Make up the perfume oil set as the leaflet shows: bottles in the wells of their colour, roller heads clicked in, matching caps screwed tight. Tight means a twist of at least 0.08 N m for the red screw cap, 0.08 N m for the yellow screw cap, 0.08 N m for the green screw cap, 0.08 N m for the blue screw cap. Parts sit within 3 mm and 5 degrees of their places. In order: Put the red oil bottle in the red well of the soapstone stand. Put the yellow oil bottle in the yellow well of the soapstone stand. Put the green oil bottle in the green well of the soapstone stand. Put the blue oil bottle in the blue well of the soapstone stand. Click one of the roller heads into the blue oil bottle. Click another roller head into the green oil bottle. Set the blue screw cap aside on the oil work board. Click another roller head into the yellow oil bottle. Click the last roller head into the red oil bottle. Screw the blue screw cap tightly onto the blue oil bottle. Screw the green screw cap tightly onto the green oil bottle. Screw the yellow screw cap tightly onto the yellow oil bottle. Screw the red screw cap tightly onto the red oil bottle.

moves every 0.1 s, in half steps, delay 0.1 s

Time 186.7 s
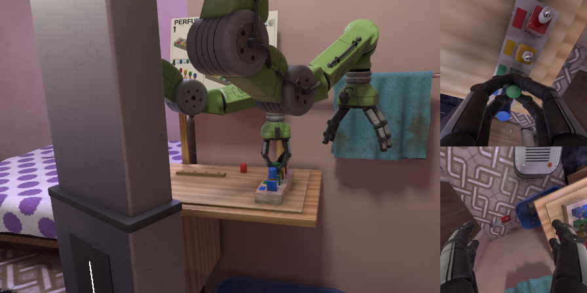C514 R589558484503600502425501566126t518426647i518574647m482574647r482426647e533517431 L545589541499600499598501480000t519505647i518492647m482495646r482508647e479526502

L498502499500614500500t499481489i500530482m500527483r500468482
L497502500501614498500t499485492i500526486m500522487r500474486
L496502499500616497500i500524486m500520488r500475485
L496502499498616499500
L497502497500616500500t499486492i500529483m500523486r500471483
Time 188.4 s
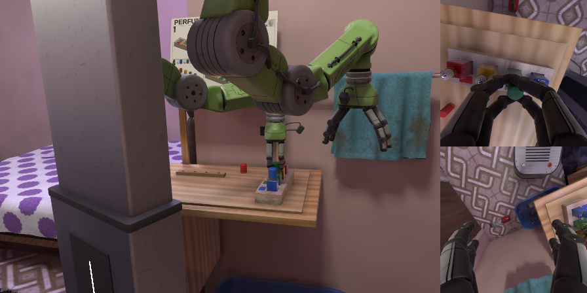C514 R589558484503600502425501566126t518426647i518574647m482574647r482426647e533517431 L545589541499600500483500401000t520504643i518492647m482498643r482506645e478523502

Lt499514503i500489501m500482504r500514502
Lt499507501m500492501r500508501
Lt499502500i500498500m500498500r500503500
Lt500499500r500500499
Lr500499500
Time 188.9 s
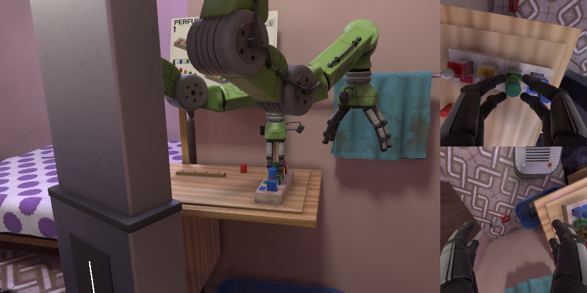C514 R589558484503600502425501566126t518426647i518574647m482574647r482426647e533517431 L545589541500600500483500401023t518520647i518481647m482480647r482520646e478523502

hold
hold
L493478499500498500500
L489456501500494500500
L472448508500478500500
L450454512500458500500
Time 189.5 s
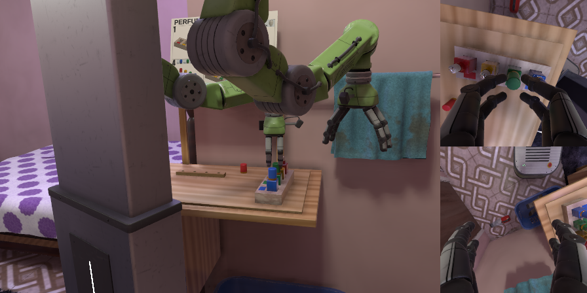C514 R589558484503600502425501566126t518426647i518574647m482574647r482426647e533517431 L543582542500600500490500401023t519519647i518481647m482480647r482520647e476522502

L426474521500436500500
L411494529500420500500
L403510529499412502500
L404514528499410502500
L404516525499410502500
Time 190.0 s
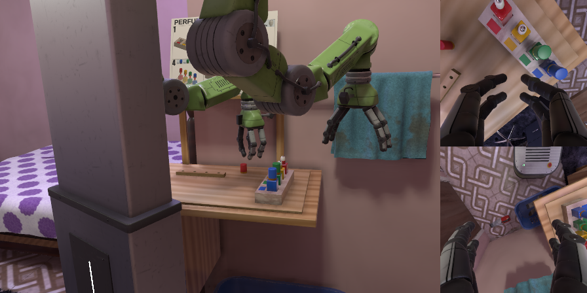C514 R589558484503600502425501566126t518426647i518574647m482574647r482426647e533517431 L521580549500600500556500417023t519519647i518481647m482480647r482519647e463526498

L402514524499410502500t500503500i500497500m500498500r500502500e455524482
L401512525500408503500t500506500i500494500m500495500r500506500e460522481
L404508525500410503500m500495500e466516484
Re502498501 L404510525500410503500e469514484
L404514525500410503500
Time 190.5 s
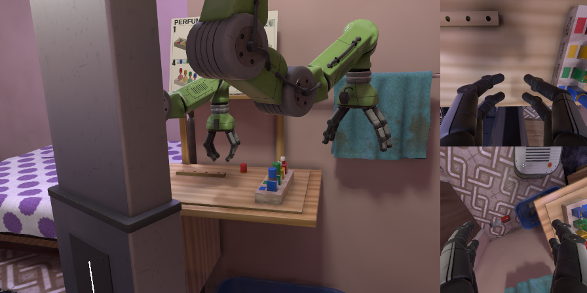C514 R589558484503600502425501566126t518426647i518574647m482574647r482426647e533518431 L496583557501600499599499484034t519525647i518475647m482476647r482525647e452531494

L403516527502410501500
L400514527502410501500
L400516527499412502500
L400518527499412502500
L400516530500410503500
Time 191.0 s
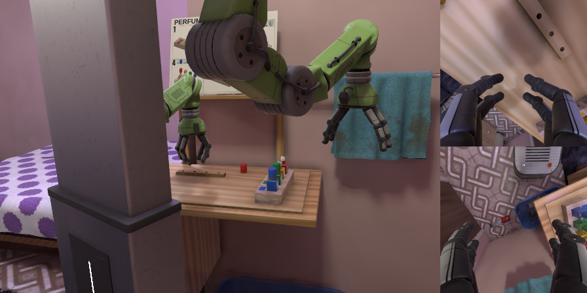C514 R589558484503600502425501566126t518426647i518574647m482574647r482426647e533518431 L473587564501600499584500554034t519525647i518475647m482475647r482525647e448534491

L400512532500410503500
L403512532500410503500
L403514529500410503500
L404514525500410503500
L404512522502412501500
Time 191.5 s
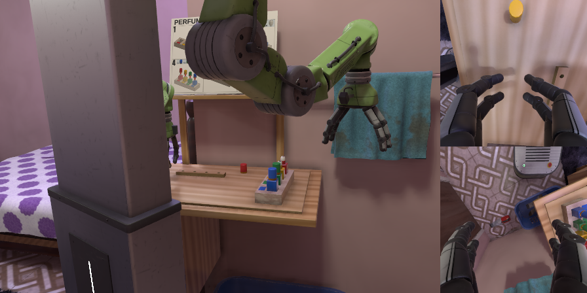C514 R589558484503600502425501566126t518426647i518574647m482574647r482426647e533518431 L446592573501600499510501599034t519525647i518475647m482475647r482525647e445536496

L401510523502412501500
L401510525500412503500
L410512525500422503500
L425514522500434503500
L448518514500454500500
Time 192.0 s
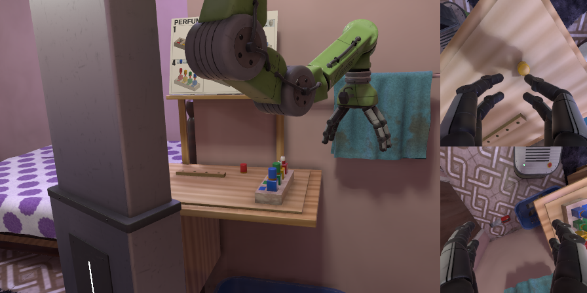C514 R589558484503600502425501566126t518426647i518574647m482574647r482426647e533518431 L423595579501600500442501581034t519525647i518475647m482475647r482525647e439536504

L469520508500470500500
L487514502
hold
L500498497502500501500
hold
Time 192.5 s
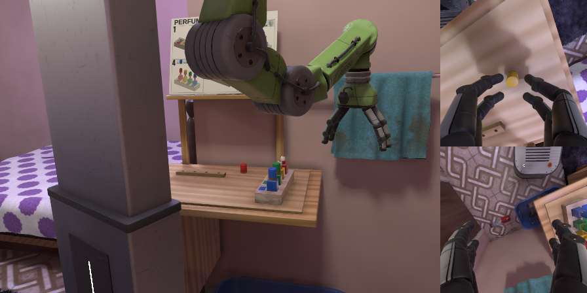C514 R589558484503600502425501566126t518426647i518574647m482574647r482426647e533518431 L419598581501600500431501573034t519525647i518475647m482475647r482525647e438536507

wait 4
L501498498
hold
L501498498
hold
hold
L500518497t500499500i500501500m500502500r500498500
L501538496t500495499i500507498m500507498r500493498
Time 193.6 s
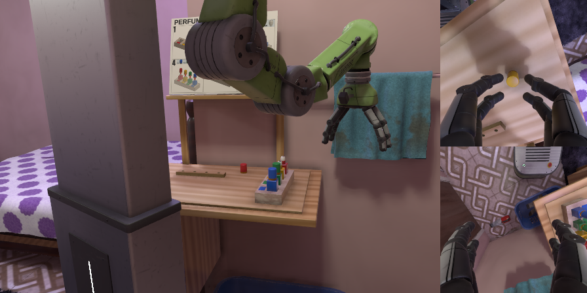C514 R589558484503600502425501566126t518426647i518574647m482574647r482426647e533518431 L419598581501600500432501573034t519525647i518475647m482475647r482525647e438536506

L502540494t500497500i500503500m500503500r500497500
L502530494500500503500t500498499i500503499m500503499r500497499
L501516496t500495498i500507498m500507498r500493498
Lt500499500i500501500m500502500r500498500
Lt500496499i500505499m500505499r500495499
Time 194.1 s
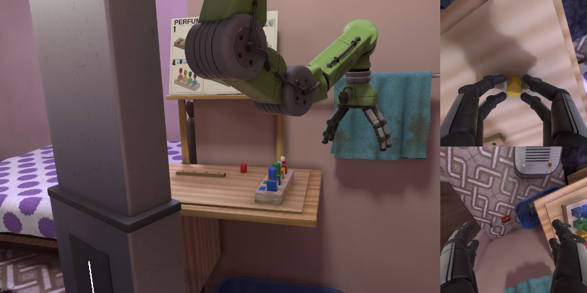C514 R589558484503600502425501566126t518426647i518574647m482574647r482426647e533518431 L419606580500600499432500573021t519519645i518482645m482483645r482518645e438537506

Lt500501502i500498502m500499502r500501502
Lt500498501i500502501m500502501r500498501
Lt500497501i500502501m500502501r500497501
Lt500495500i500504500m500504500r500495500
Lt500495500i500504500m500505500r500495500
Lt500495500i500504500m500505500r500495500
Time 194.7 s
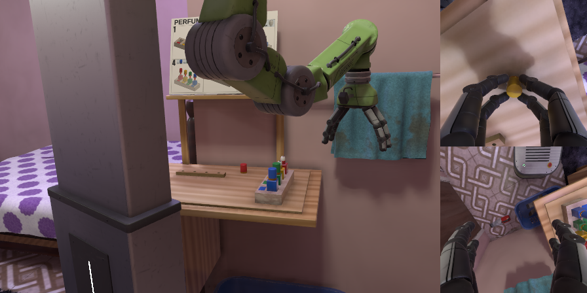C514 R589558484503600502425501566126t518426647i518574647m482574647r482426647e533518431 L419606580500600500431500573013t519514647i518485646m482487646r482513647e438537506

Lt500495500i500504500m500505500r500495500
Lt500495500i500505500m500505500r500495500
Lt500495500i500505500m500505500r500495500
Lt500499500i500505500m500505500r500495500
Lt500501500i500505500
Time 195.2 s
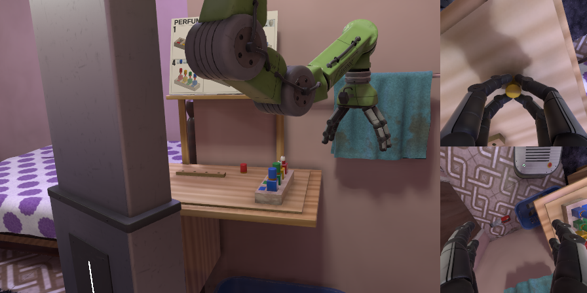C514 R589558484503600502425501566126t518426647i518574647m482574647r482426647e533518431 L419606580500600500431500573001t519508647i518491647m482492647r482507647e438537506

Lt500497499i500503499m500503499r500497499
Lt500493497i500507496m500508496r500492496
Lt500489496i500511494m500513493r500487493
Lt500489496i500513494m500515493r500485493
L501496498501498498500r500486493
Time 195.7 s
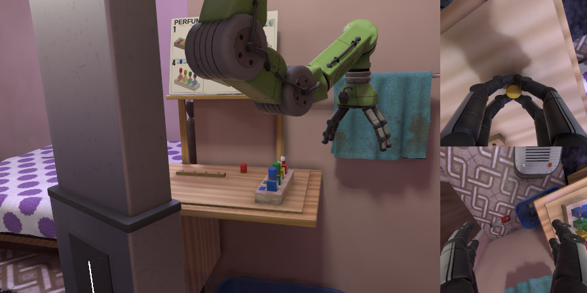C514 R589558484503600502425501566126t518426647i518574647m482574647r482426647e533518431 L419606580500600500431500573000t519506646i518494646m482494646r482506647e438537506

L510488498501496498500
L524478494500492500500r500485493
L553472491500480500500t499493496i500510495
L581474486500470500500m500515493
L598474482500462500500
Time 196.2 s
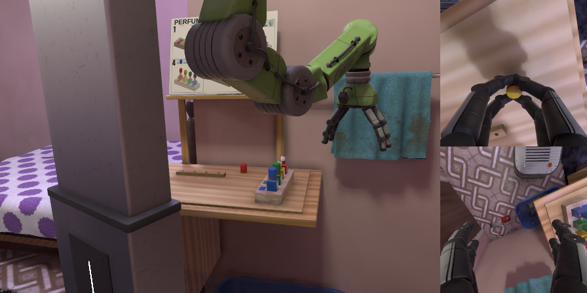C514 R589558484503600502425501566126t518426647i518574647m482574647r482426647e533518431 L429602579500600500422500563000t519503645i518497645m482494647r482506647e441537502

L603474479498458499500
L612476475498456499500
L616476473500456497500
L615474475500456497500
L610472477500456497500
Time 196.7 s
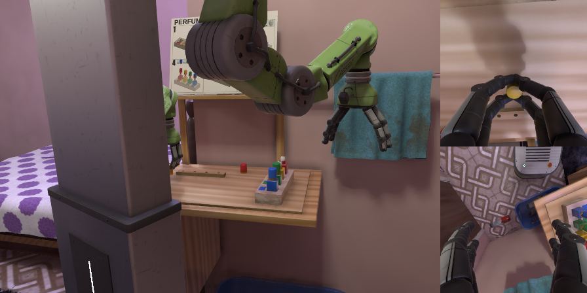C514 R589558484503600502425501566126t518426647i518574647m482574647r482426647e533518431 L458595572500600500404500529000t519503645i518497645m482494647r482506647e447538496

L610472477498456499500
L612474475500456497500
L615476475500456497500
L616476476500454497500
L619476482500454497500
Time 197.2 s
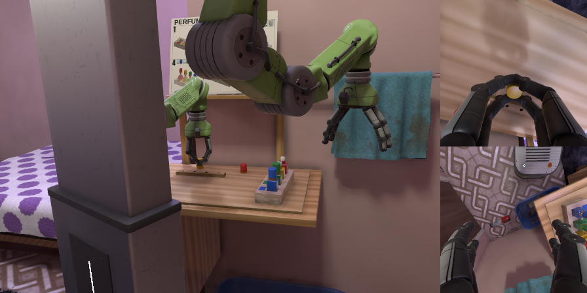C514 R589558484503600502425501566126t518426647i518574647m482574647r482426647e533518431 L487589566500600501401500489000t519503645i518497645m482494647r482506647e452538498

L618478486500456497500
L617478488500456497500
L614476488500456497500
L617476485500456497500
L616476482500456497500
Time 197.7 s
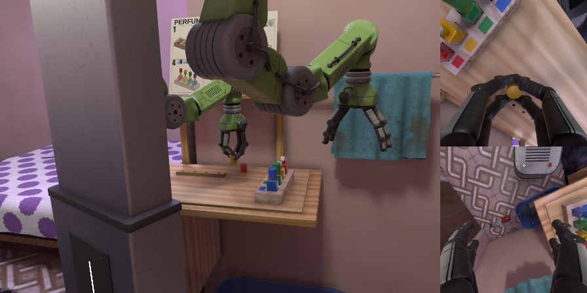C514 R589558484503600502425501566126t518426647i518574647m482574647r482426647e533518431 L514584562500600501411500455000t519503645i518497645m482495647r482506647e462536504

L616476479500456497500
L615476481500456497500
L602480483500460497500
L584484486500468497500
L560496489500476497500
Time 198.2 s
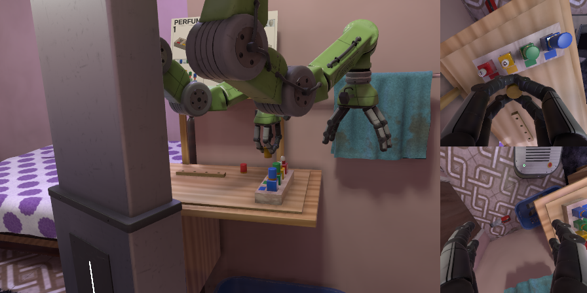C514 R589558484503600502425501566126t518426647i518574647m482574647r482426647e533518431 L543579557500600501434501425000t519503645i518497645m482495647r482506647e480528510

L539508492500484497500
L517508496
L504502498
hold
hold
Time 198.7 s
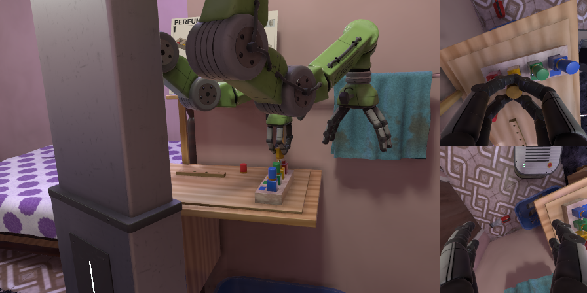C514 R589558484503600502425501566126t518426647i518574647m482574647r482426647e533518431 L551580555501600501441501419000t519503645i518497645m482495647r482506647e487525511

hold
hold
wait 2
L496498499
hold
L496498499
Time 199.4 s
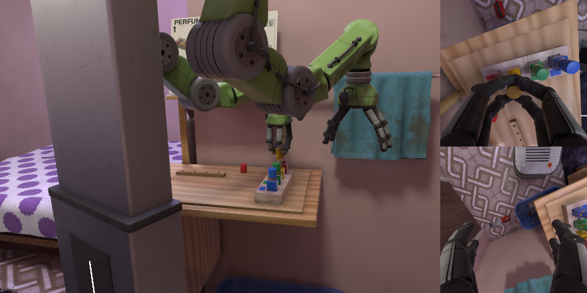C514 R589558484503600502425501566126t518426647i518574647m482574647r482426647e533518431 L550580555501600501441501419000t519503645i518497645m482495647r482506647e486525511

hold
hold
L500504497499500502500
L501510496
L500516494
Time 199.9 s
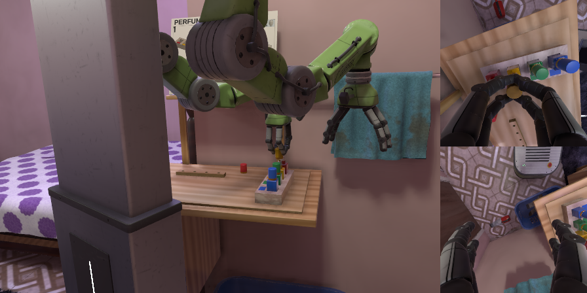C514 R589558484503600502425501566126t518426647i518574647m482574647r482426647e533518431 L550581555500600500441500419000t519503645i518497644m482495647r482506647e487525511

L498518496
L498520499
L498520499
L498516499
L498512499
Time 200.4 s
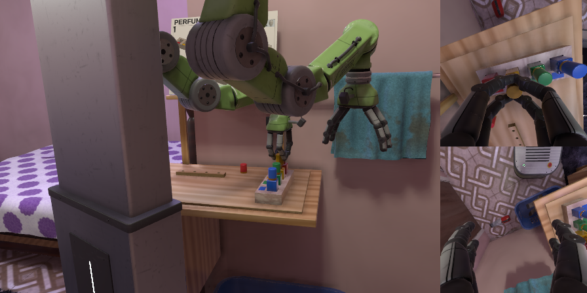C514 R589558484503600502425501566126t518426647i518574647m482574647r482426647e533518431 L551586555500600500441500419000t519503645i518497644m482495646r482506647e487526511

hold
hold
Lm500512494
hold
hold
L496506499500544500500i500509496
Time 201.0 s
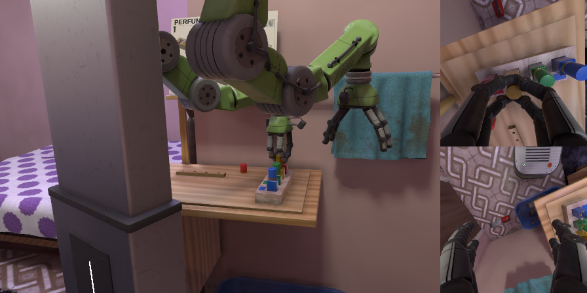C514 R589558484503600502425501566126t518426647i518574647m482574647r482426647e533518431 L551587555500600500441500419000t519503645i518497644m482497645r482504646e487526511

L496506499500590500500
L496506499499614502500
L497498500500614500500
L497498500500614500500
L498500499500614500500
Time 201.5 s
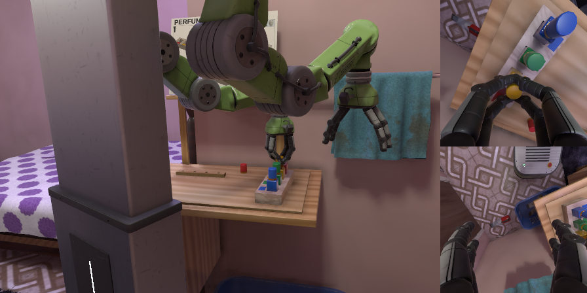C514 R589558484503600502425501566126t518426647i518574647m482574647r482426647e533518431 L551588555500600500400500497000t519503645i518496645m482497646r482504646e487525511

L497500497500614500500
L496500499500614500500
L497500500498614499500
L497500500498614499500
L497498500500614500500
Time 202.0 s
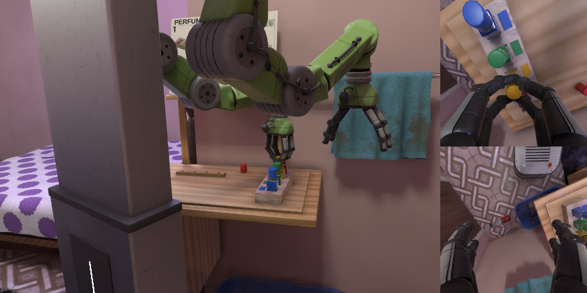C514 R589558484503600502425501566126t518426647i518574647m482574647r482426647e533518431 L550588554500600499445501584000t519502645i518496645m482498645r482504646e487524511

L496498499500614500500
L498500499500614500500
L498500499500614500500
L498498499500614500500
L498500499498614499500
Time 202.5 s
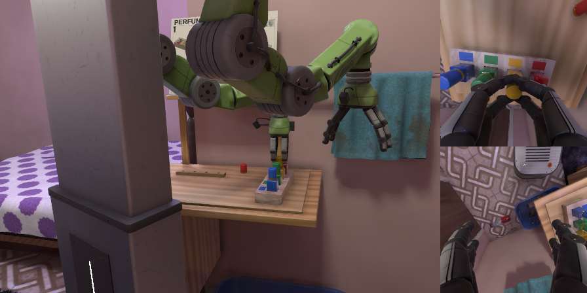C514 R589558484503600502425501566126t518426647i518574647m482574647r482426647e533518431 L550588555499600499543501590000t519502645i518496645m482498645r482504646e487523511

L498500499498614499500m500511495
L497500500501614498500
L498500499501614498500
L498498499500614500500
L498498499500614500500
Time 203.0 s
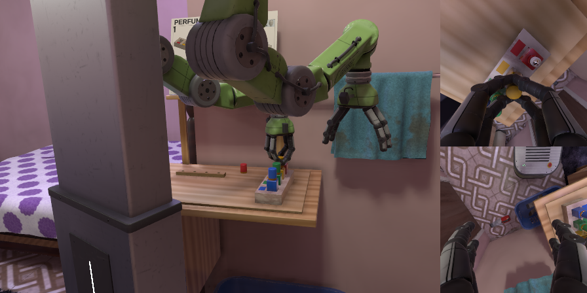C514 R589558484503600502425501566126t518426647i518574647m482574647r482426647e533518431 L550588555499600500599501511000t519502645i518496645m482498646r482504647e487522511

L498500499500614500500
L498500499498614499500
L498500499498614499500
L498500499500614500500
L498500499500614500500
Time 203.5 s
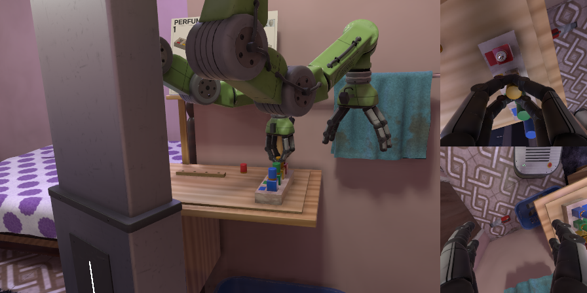C514 R589558484503600502425501566126t518426647i518574647m482574647r482426647e533518431 L550589555499600500561501421000t519502645i518495645m482498646r482504646e487520511

L500500500498614499500
L498502499498606499500
L498502499500568500500
L498500499500528500500
hold
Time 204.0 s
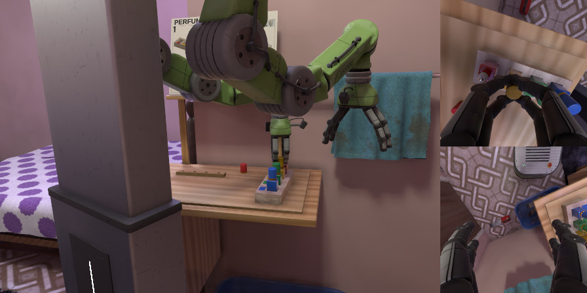C514 R589558484503600502425501566126t518426647i518574647m482574647r482426647e533518431 L551589555499600500493500400000t519502645i518495645m482498646r482504646e487519512

hold
L498500499500496500500r500487493
L497500497501488498500t499499499i500505497m500504497r500493496
L496498499501452498500t499509501i500494500m500493500r500505499
L496496499500412500500t499515502i500487502m500485501r500513501
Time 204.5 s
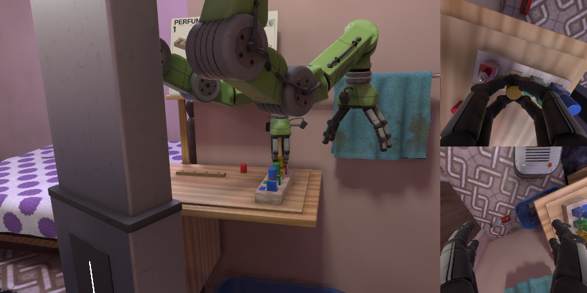C514 R589558484503600502425501566126t518426647i518574647m482574647r482426647e533518431 L550589555499600500507501400000t519504645i518496644m482497645r482504645e487520511

L498496499500390500500t499516502i500485502m500484502r500515501
L498494499500386500500t500510501i500486502m500486501r500512501
L497496500500384500500t500503500i500488502m500491501r500505500
L496496499500384500500i500490502m500494501
L498496499502384501500t500499500i500499500m500500501r500499500
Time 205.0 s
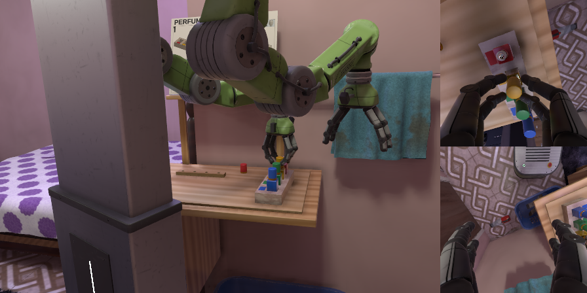C514 R589558484503600502425501566126t518426647i518574647m482574647r482426647e533518431 L550588555499600499583500445024t518519647i518479647m482479647r482519646e487521511

L498496499502384501500i500504500m500503500
L498498499500384500500
L497498500500384500500m500503499
L497498500500386500500
L497498500502386501500m500501500
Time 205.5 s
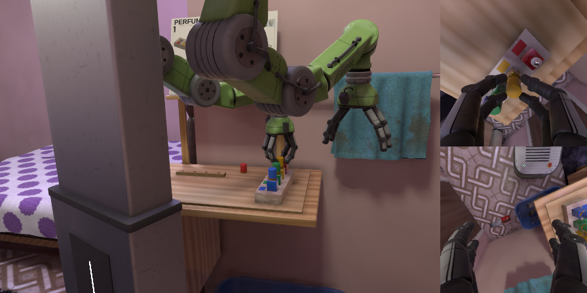C514 R589558484503600502425501566126t518426647i518574647m482574647r482426647e533518431 L550588555499600499585501552021t518518647i518481647m482482646r482518646e487523511

L497500500502384501500
L498500499500384500500
L498498499500386500500
L497498497500384500500
L498496499500384500500
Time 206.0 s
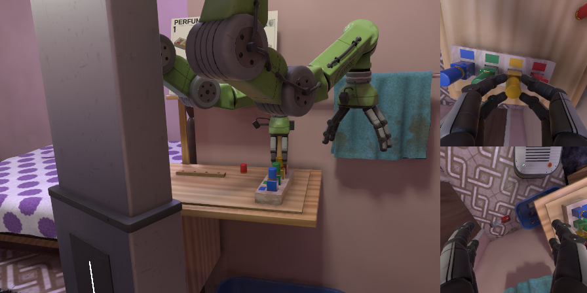C514 R589558484503600502425501566126t518426647i518574647m482574647r482426647e533518431 L550588555500600499509501600021t518518647i518482647m482482647r482518646e487524511

L498500499500384500500
L500498500502386501500
L498500499502386501500
L498498499500384500500
L497498497500384500500
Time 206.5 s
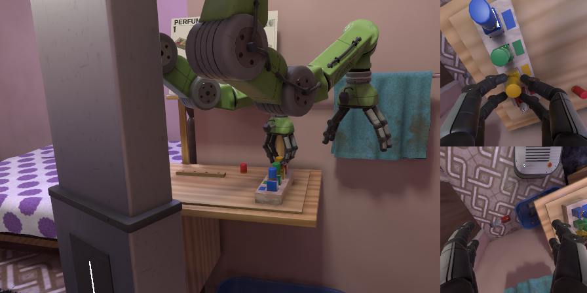C514 R589558484503600502425501566126t518426647i518574647m482574647r482426647e533518431 L550588554500600500413500550021t518518647i518482647m482482647r482518646e487525511

L498496499501386498500
L497498497500394500500t500497500i500504500m500503500r500498501
L496500499500432500500t500495500i500506500m500505500r500496501
Lt500495500i500506500m500505500r500495500
L497500500t500495500i500506500m500505500r500494500
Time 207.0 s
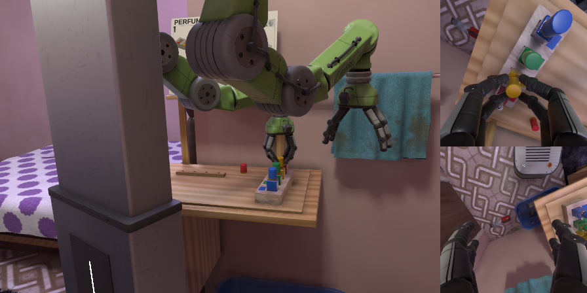C514 R589558484503600502425501566126t518426647i518574647m482574647r482426647e533518431 L550588554500600500402500481011t518514647i518487647m482486647r482515647e486525511

L498500499500502500500t500495500i500506500m500506500r500494500
L498500499500504500500t500495500i500506500m500506500r500494500
L498500499500512500500t500495500i500506499m500506500r500494499
L498498499500546500500t500495500i500505499m500506499r500498499
L497500497500582500500t500492496i500514494m500513494r500487494
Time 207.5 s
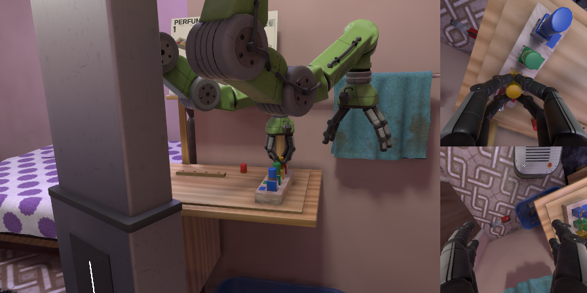C514 R589558484503600502425501566126t518426647i518574647m482574647r482426647e533518431 L551588554500600500400500495000t518507647i518493647m482493647r482509647e487525511

L497500497500604500500t500484491i500526486m500524487r500475487
L498498499498608499500t500478487i500534478m500531480r500467480
L499498502498608499500
L499498502500608500500i500530480
L498498499500610500500
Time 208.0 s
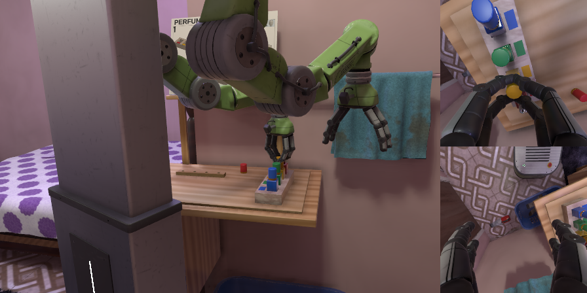C514 R589558484503600502425501566126t518426647i518574647m482574647r482426647e533518431 L550588554500600499430501571000t519503645i518497646m482498645r482504645e487524511

L498500499500610500500
L498498499500608497500m500527482
L498498499498608499500
L497498500500608500500
L499498502501608498500
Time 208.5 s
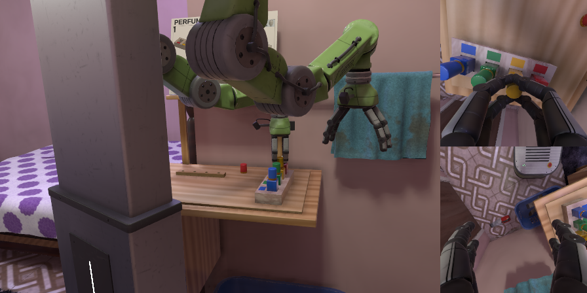C514 R589558484503600502425501566126t518426647i518574647m482574647r482426647e533518431 L550588555499600499529501596000t520503645i518496647m482498645r482505646e487523511

L498498499501608498500
L498498499500608500500
L497498497500610500500
L497498497500610500500
L497498497498608499500
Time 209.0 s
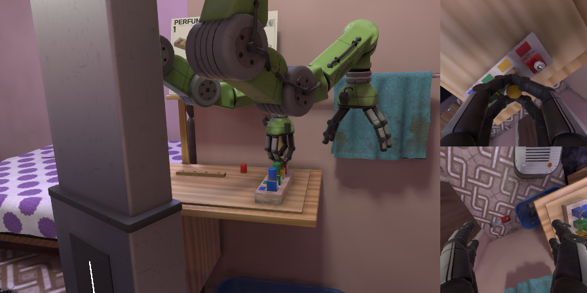C514 R589558484503600502425501566126t518426647i518574647m482574647r482426647e533518431 L550588555499600500592501539000t520502645i518495647m482499644r482505647e487522511

L497498497498608499500i500532478
L497498497500608500500r500468479
L497500497500608500500
L498500499498608499500
L498500499498608499500
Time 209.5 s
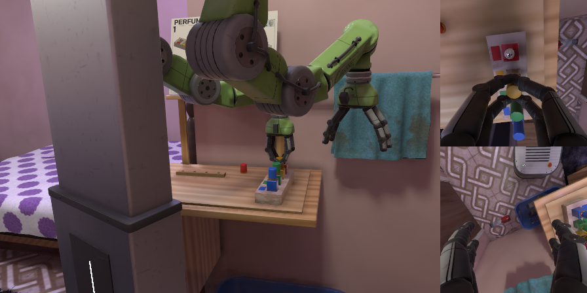C514 R589558484503600502425501566126t518426647i518574647m482574647r482426647e533518431 L550589555499600500579501438000t520501644i518494647m482499644r482506647e487521511

L498500499500608500500
L498500499500608500500
L498498499498608499500
L497498500498602499500
L497498500500564500500
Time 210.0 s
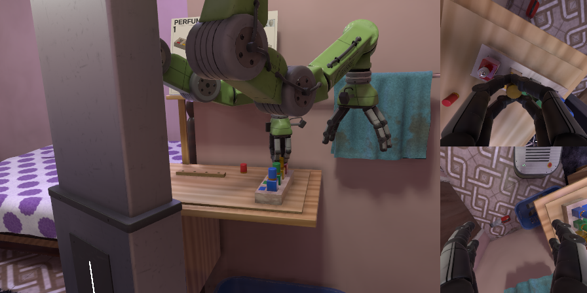C514 R589558484503600502425501566126t518426647i518574647m482574647r482426647e533518431 L551589555499600500495500400000t520501644i518494648m482500644r482506647e487519511

L498498499500526500500m500525484
Lt498486492i500531480m500522486r500471481
Lt498490495i500527485m500517491r500476486
Li500525486
Lt499497498i500517490m500509495r500484491
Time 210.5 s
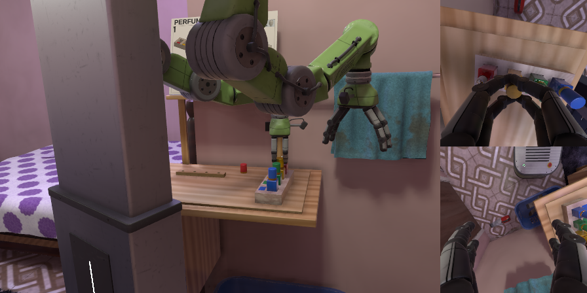C514 R589558484503600502425501566126t518426647i518574647m482574647r482426647e533518431 L551589555499600500484500401000t519500644i518493648m482500644r482506647e487518511

L497498500500490500500t499509501i500502495m500494500r500499496
L497496500500454500500t499516503i500490498m500484502r500510499
L498496499501416498500t499516503i500486500m500482503r500513500
L498496499501398498500t499514503i500485502m500482504r500514502
L497498497500392500500t500505501i500490501m500488502r500506501
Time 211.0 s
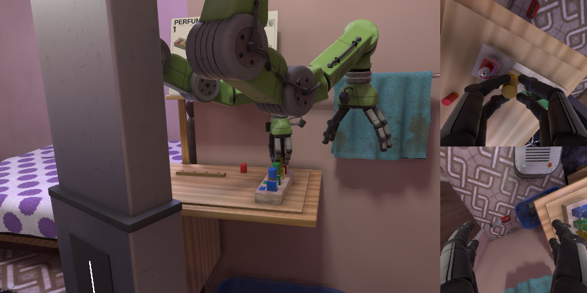C514 R589558484503600502425501566126t518426647i518574647m482574647r482426647e533518431 L551588555500600500533500405019t518518647i518483646m482483646r482517646e487520511

L497498500500392500500t500501500i500496501m500496501
L499498502502392501500t500498499i500501500m500502499r500499500
L497500500502392501500i500503500
L498498499500392500500t500499500m500503500
L498498499500392500500m500502500
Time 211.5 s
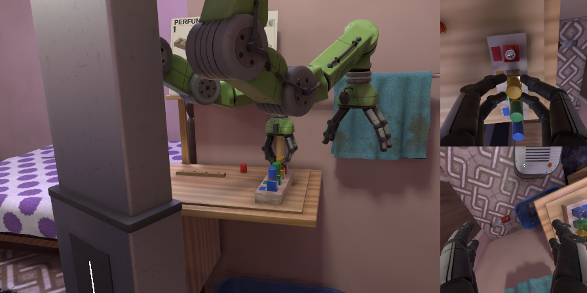C514 R589558484503600502425501566126t518426647i518574647m482574647r482426647e533518431 L550588555499600500596501474021t518518646i518481647m482481646r482518646e487521511

L498498499500392500500
L498498499500392500500
L498498499500392500500
L498496499500392500500
L497498497502392501500
